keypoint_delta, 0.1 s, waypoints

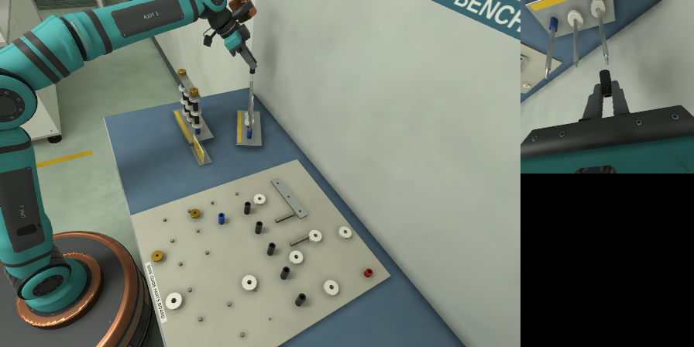R 20 456 875, 62 78 2, -4 0 100, 16. Base. Camera 701, 7 75 65, 100 -10 0

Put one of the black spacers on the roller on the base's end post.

R500504506499499518501498487 B500500499
